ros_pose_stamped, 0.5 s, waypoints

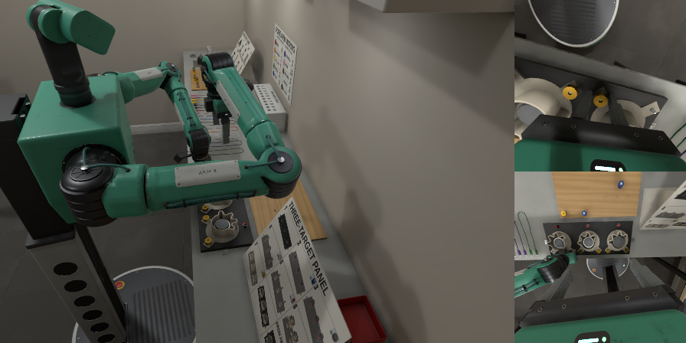R 423 31 368, 0 0 -100, 0 -100 0, 110. L 376 214 19, 0 0 -100, 6 100 0, 32. Base. Camera 215 -825 900, 29 73 -62, 94 -34 3
right_pose: {position: {x: 0.4229, y: 0.0309, z: 0.3677}, orientation: {x: 1.000, y: 0.000, z: -0.001, w: 0.001}}
right_gripper: {position: 0.1100}
left_pose: {position: {x: 0.3756, y: 0.2139, z: 0.0192}, orientation: {x: -0.031, y: -1.000, z: 0.000, w: 0.001}}
left_gripper: {position: 0.0321}
base: {forward: 0.0000, left: 0.0000, turn_left: 0.000}

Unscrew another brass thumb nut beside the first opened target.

right_pose: {position: {x: 0.4228, y: 0.0302, z: 0.3670}, orientation: {x: 1.000, y: 0.000, z: 0.000, w: 0.000}}
left_pose: {position: {x: 0.3756, y: 0.2139, z: 0.0192}, orientation: {x: -0.528, y: -0.849, z: 0.001, w: 0.001}}
base: {forward: 0.0003, left: 0.0002, turn_left: 0.000}
